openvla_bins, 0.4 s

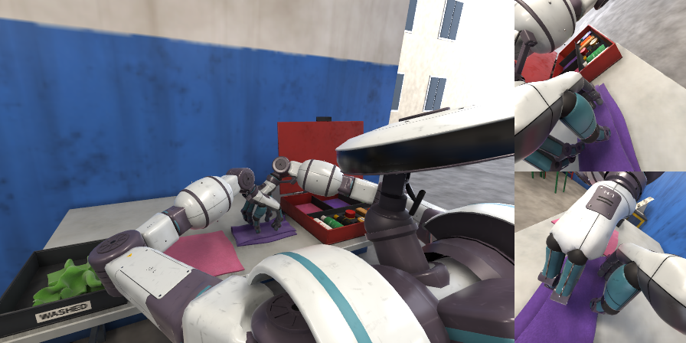R 7 208 1068, -3 97 24, -91 7 -40, 56, tips 21 20 153, 30 96 155, 6 96 155. L 40 229 998, -5 93 35, -91 10 -40, 56, tips 22 -20 153, 30 -96 155, 5 -96 155. Base. Camera 1361, 2 -96 -28

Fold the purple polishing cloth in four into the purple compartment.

128 139 131 128 126 127 121 128 128 128 128 128 128 128 128 128 128 138 131 128 128 128 121 128 128 128 128 128 128 128 128 128 128 128 128
